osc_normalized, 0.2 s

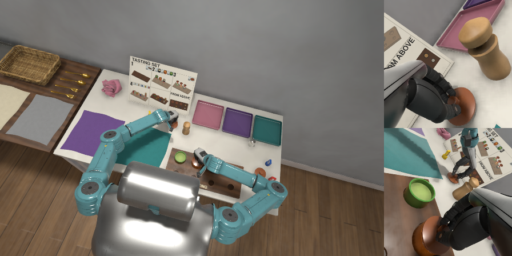R 391 -127 904, 0 0 -100, 82 58 1, 11, tips 15 33 124, 21 59 125, 4 59 125. L 622 72 855, 0 0 -100, -91 42 0, 14, tips 15 -31 125, 21 -62 125, 4 -59 126. Base. Camera -17 -52 2051, 46 0 -89, 18 -98 10

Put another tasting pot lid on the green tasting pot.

[0.000, 0.000, 0.000, 0.000, 0.000, 0.000, 1.00, 0.000, 0.000, 0.000, 0.000, 0.000, 0.000, 0.000, 0.000, 0.000, 0.000, 0.000, 0.000, 0.000, 0.000, 0.000, 1.00, 0.007, -0.051, -0.013, 0.000, 0.048, -0.010, 0.000, 0.005, -0.007, 0.000, 0.000, 0.000]
